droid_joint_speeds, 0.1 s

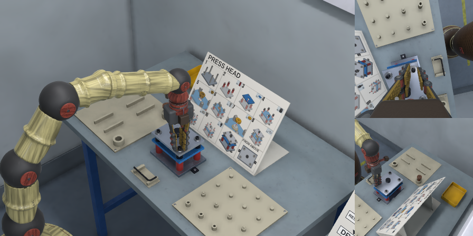R joints 16 9 21 81 0 69 99, 597 -166 127, 0 0 -100, -91 42 0, 21. Torso joints 49. Base. Camera -514 -1050 1470, 59 47 -65, 62 -79 -1

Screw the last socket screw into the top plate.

[0.00, 0.00, 0.00, 0.00, 0.00, -0.02, -2.18, 0.84, 0.000, 0.000, 0.000, 0.00]
